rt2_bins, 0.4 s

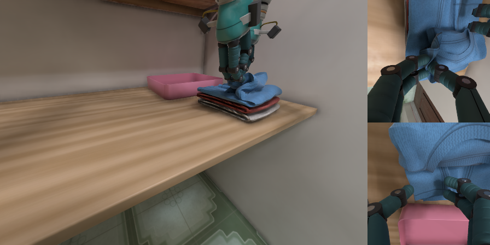R 667 -173 898, 4 8 -100, -65 76 4, 45, tips 0 -32 145, 12 31 146, -12 30 146. L 526 -122 911, 32 -34 -88, 60 -65 47, 0, tips 0 6 147, 12 -7 148, -12 -5 147. Base. Head 2 28. Camera 189 3 952, 88 3 -47, 3 -100 0

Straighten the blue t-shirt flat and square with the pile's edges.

0 125 133 127 128 128 130 187 128 135 128 128 121 128 128 120 128 128 128 128 128 128 128 255 128 128 128 128 128 128 128 128 128 128 128 128 128 128
